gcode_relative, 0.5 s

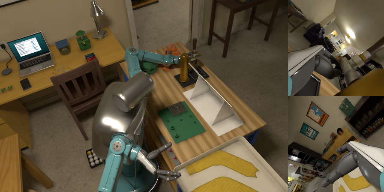R 408 -358 409, 93 37 0, 35 -89 -29, 96, tips 15 -12 123, 21 106 124, 4 106 125. L 479 564 164, 79 -59 16, -60 -80 0, 6, tips 14 -30 124, 16 -58 124, 7 -44 64. Base. Camera 461 -762 1223, -20 65 -73, 98 18 -11

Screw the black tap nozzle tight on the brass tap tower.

T2 G91 G1 X-0.5 Y-3.2 Z-1.8 A0.3 B0.2 C10.3 S0.0
